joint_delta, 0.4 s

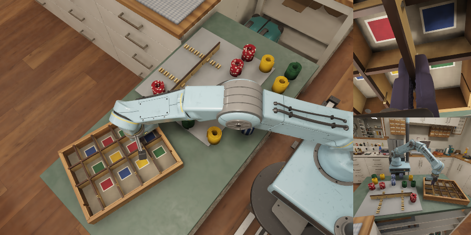R joints -36 62 -5 58 -15 70 29, 621 379 78, 1 0 -100, -28 -96 0, 4. Torso joints 528. Base. Camera 259 502 910, 34 -29 -89, -75 -66 -7

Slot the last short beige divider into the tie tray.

R500504501500502495501496
